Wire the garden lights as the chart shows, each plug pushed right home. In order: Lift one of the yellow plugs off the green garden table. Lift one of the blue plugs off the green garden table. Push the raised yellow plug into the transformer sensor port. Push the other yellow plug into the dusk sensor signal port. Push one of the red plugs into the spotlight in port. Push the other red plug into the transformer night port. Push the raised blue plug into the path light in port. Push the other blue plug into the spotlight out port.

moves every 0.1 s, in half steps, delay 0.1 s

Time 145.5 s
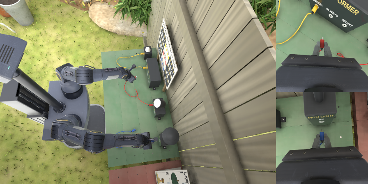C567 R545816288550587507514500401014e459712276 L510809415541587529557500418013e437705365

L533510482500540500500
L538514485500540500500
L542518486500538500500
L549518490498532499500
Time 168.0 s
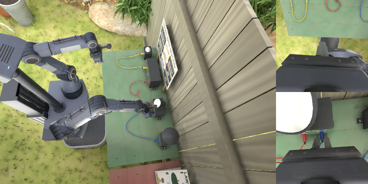C567 R546815343550587507514500401013e460713323 L452747410513599501510499400000e372682381

hold
R493498500500500500517
hold
hold
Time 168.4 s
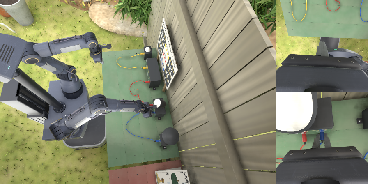C567 R546815343551586507514500401013e459713323 L453747410513599501510499400000e372682381

hold
hold
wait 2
R498498499
hold
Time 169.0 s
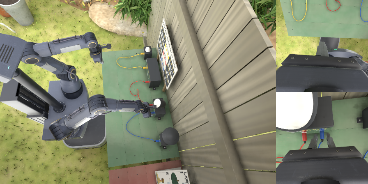C567 R545815343550586507514500401030e459713323 L452747410513599501510499400000e372682381

hold
R494482498 L498498499500500500514
R488464499500498500500 L498498499500500500524
R480446498
R469436495499500502507 L497500500501500498536
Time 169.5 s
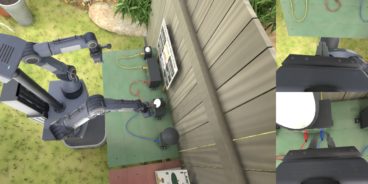C567 R544811342550586507515500401030e457710322 L452747410513599501510499400007e372682381

R455432488
R442434481499500504516 L496498499500500500519
R441440473501500506500 L497498498
R440444467500502507524 L498498499500500500512
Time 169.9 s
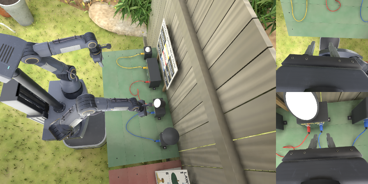C567 R534797340549587507515500401036e447700318 L452747410513599501510499400048e372682380

R436444462498502506500
R432444464498502506506e439456452 L497500500500500500512
R432442464498502506500e437460448
R435442467500502507505e437466450 L498498499500500500508
